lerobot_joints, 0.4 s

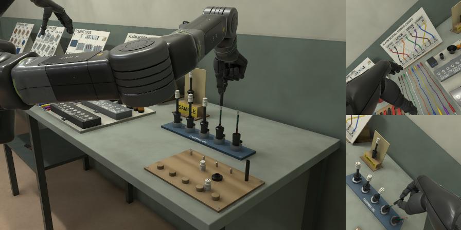R joints 117 67 -94 85 98 -62 4, 586 -376 977, 3 9 -100, 96 28 5, 0, tips 15 38 124, 16 57 126, 6 45 66, -10 41 59, -22 40 54. L joints 112 71 -55 109 86 -104 35, 439 361 1104, 0 0 -100, -100 0 0, 96, tips 15 12 123, 21 -106 124, 4 -106 125, -13 -107 122, -28 -104 102. Torso joints 183. Base. Camera -113 -926 1197, 64 70 -32, 74 -68 0
{"right_j1.pos": 117.1, "right_j2.pos": 66.6, "right_j3.pos": -94.3, "right_j4.pos": 85.4, "right_j5.pos": 98.3, "right_j6.pos": -62.1, "right_j7.pos": 3.7, "right_grip.pos": 0, "right_thumb_x.pos": 15.4, "right_thumb_y.pos": 38.0, "right_thumb_z.pos": 124.5, "right_index_x.pos": 16.2, "right_index_y.pos": 56.9, "right_index_z.pos": 125.5, "right_middle_x.pos": 6.4, "right_middle_y.pos": 44.6, "right_middle_z.pos": 66.3, "right_ring_x.pos": -9.8, "right_ring_y.pos": 41.4, "right_ring_z.pos": 59.0, "right_little_x.pos": -21.5, "right_little_y.pos": 40.2, "right_little_z.pos": 53.9, "left_j1.pos": 112.4, "left_j2.pos": 71.1, "left_j3.pos": -55.4, "left_j4.pos": 108.6, "left_j5.pos": 86.4, "left_j6.pos": -103.6, "left_j7.pos": 34.8, "left_grip.pos": 100, "left_thumb_x.pos": 15.0, "left_thumb_y.pos": 12.0, "left_thumb_z.pos": 123.1, "left_index_x.pos": 21.1, "left_index_y.pos": -105.7, "left_index_z.pos": 124.2, "left_middle_x.pos": 4.0, "left_middle_y.pos": -106.2, "left_middle_z.pos": 125.3, "left_ring_x.pos": -12.6, "left_ring_y.pos": -106.9, "left_ring_z.pos": 121.5, "left_little_x.pos": -28.1, "left_little_y.pos": -104.4, "left_little_z.pos": 102.2, "t1.pos": 182.7, "forward.pos": 0.0, "left.pos": 0.0, "turn_left.pos": 0.0}

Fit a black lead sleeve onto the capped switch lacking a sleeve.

{"right_j1.pos": 116.2, "right_j2.pos": 67.2, "right_j3.pos": -94.4, "right_j4.pos": 86.4, "right_j5.pos": 97.7, "right_j6.pos": -60.6, "right_j7.pos": 3.9, "right_grip.pos": 1, "right_thumb_x.pos": 15.9, "right_thumb_y.pos": 44.5, "right_thumb_z.pos": 122.6, "right_index_x.pos": 17.0, "right_index_y.pos": 51.5, "right_index_z.pos": 123.9, "right_middle_x.pos": 6.4, "right_middle_y.pos": 44.5, "right_middle_z.pos": 66.1, "right_ring_x.pos": -9.8, "right_ring_y.pos": 41.6, "right_ring_z.pos": 58.9, "right_little_x.pos": -21.3, "right_little_y.pos": 40.2, "right_little_z.pos": 54.0, "left_j1.pos": 112.4, "left_j2.pos": 71.1, "left_j3.pos": -55.4, "left_j4.pos": 108.7, "left_j5.pos": 86.5, "left_j6.pos": -103.6, "left_j7.pos": 34.8, "left_grip.pos": 100, "left_thumb_x.pos": 15.0, "left_thumb_y.pos": 12.0, "left_thumb_z.pos": 123.1, "left_index_x.pos": 21.1, "left_index_y.pos": -105.7, "left_index_z.pos": 124.2, "left_middle_x.pos": 4.0, "left_middle_y.pos": -106.2, "left_middle_z.pos": 125.3, "left_ring_x.pos": -12.6, "left_ring_y.pos": -106.9, "left_ring_z.pos": 121.5, "left_little_x.pos": -28.1, "left_little_y.pos": -104.4, "left_little_z.pos": 102.2, "t1.pos": 182.7, "forward.pos": 0.0, "left.pos": 0.1, "turn_left.pos": 0.0}
